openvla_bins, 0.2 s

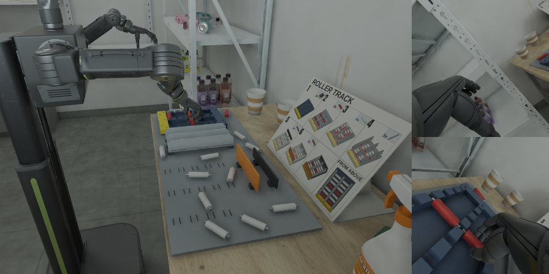R -55 -69 1225, 0 89 45, 95 -14 28, 18, tips 13 23 105, 20 55 106, 6 53 106, -9 36 47, -18 35 43. L -301 -469 1467, 30 80 52, -91 40 -9, 81, tips 13 10 103, 18 -89 104, 3 -90 105, -11 -90 102, -24 -88 86. Base. Camera 541, 0 -89 -46

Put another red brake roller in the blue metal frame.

128 123 126 128 128 128 95 128 123 128 128 133 128 128 135 128 128 128 130 128 128 129 128 128 128 128 128 128 255 128 128 128 128 128 128 128 128 128 128 128 128 128 128 128 128 128 128
